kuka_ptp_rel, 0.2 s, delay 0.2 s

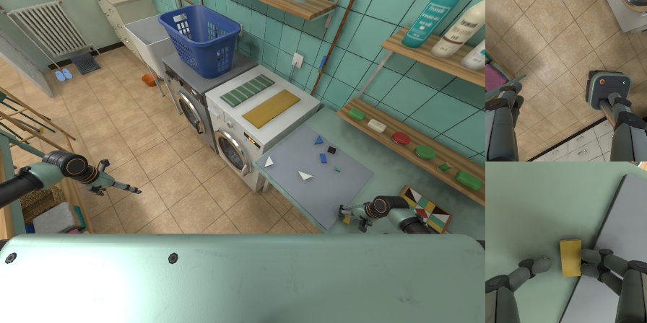R joints -29 51 90 53 -60 -62, 268 -498 9, 2 4 -100, 47 88 4, 38, tips 0 -28 129, 12 27 131, -12 27 131. L joints -29 79 103 73 -64 104, 345 511 157, 0 0 -100, 0 -100 0, 126, tips 0 75 145, 12 -74 147, -12 -74 147. Torso joints 856. Base. Camera 118 0 801, 50 0 -87, 0 -100 0

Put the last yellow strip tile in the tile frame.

R: PTP_REL {A1 -0.06, A2 0.11, A3 -0.91, A4 0.57, A5 0.60, A6 -0.86}
L: PTP_REL {A1 0.01, A2 0.01, A3 0.06, A4 -0.03, A5 -0.04, A6 0.07}
